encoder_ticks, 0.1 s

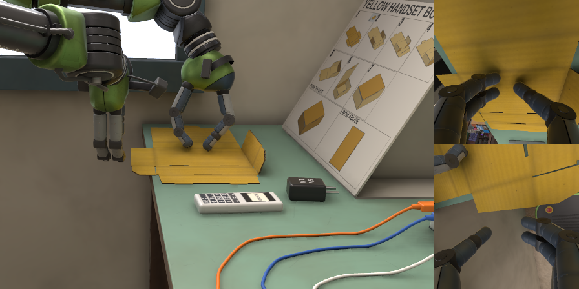R joints -44 -16 92 71 -34 98, 294 123 33, 9 46 -88, -16 -87 -47, 40, tips 0 -29 146, 12 28 146, -12 28 146. L joints 6 -8 93 29 -57 156, 432 178 21, -15 -26 -95, 96 -26 -8, 18, tips 0 18 145, 12 -17 146, -12 -17 147. Torso joints 743. Base. Camera 281 -893 293, 16 95 -25, 99 -16 4
1544,1867,3097,2855,1657,3160,40,0,-29,146,12,28,146,-12,28,146,2116,1952,3106,2382,1394,3821,18,0,18,145,12,-17,146,-12,-17,147,743,0,0,2048

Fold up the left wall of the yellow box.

1545,1883,3047,2902,1677,3106,40,0,-29,146,12,28,147,-12,28,147,2116,1954,3085,2390,1404,3808,18,0,22,147,12,-10,145,-12,-17,147,742,0,0,2048
